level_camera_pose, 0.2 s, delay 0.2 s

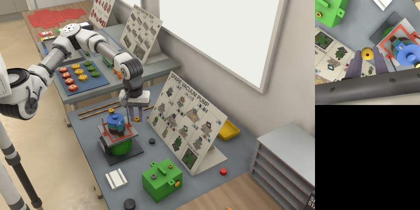R -105 700 850, 0 100 0, -99 0 13, 24. Base. Camera 953, -2 60 80, 100 3 0
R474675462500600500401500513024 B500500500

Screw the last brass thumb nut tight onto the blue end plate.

R463674468499600500402499482000
